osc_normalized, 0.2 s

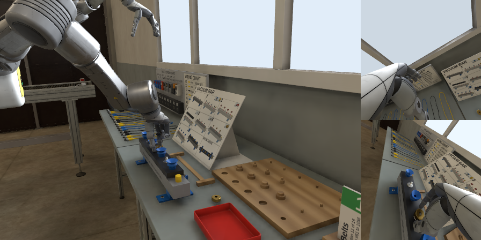R 498 -416 93, 0 0 -100, 78 62 0, 21, tips 14 25 134, 16 77 136, 6 47 80, -11 43 71. L 674 -30 506, 0 0 -100, -100 0 0, 104, tips 9 10 133, 25 -112 135, 6 -113 135, -11 -113 131. Camera 86 -1242 415, 51 82 -24, 84 -54 -5

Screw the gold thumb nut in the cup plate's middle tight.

[0.000, 0.000, 0.000, 0.000, 0.000, 0.000, 0.66, 0.008, 0.019, 0.006, 0.002, -0.031, 0.000, 0.000, 0.000, 0.000, 0.000, 0.000, 0.000, 0.000, 0.000, 0.000, 0.000, 0.000, 0.000, -1.00, 0.000, 0.000, 0.000, 0.000, 0.000, 0.000, 0.000, 0.000, 0.000, 0.000, 0.000, 0.000]
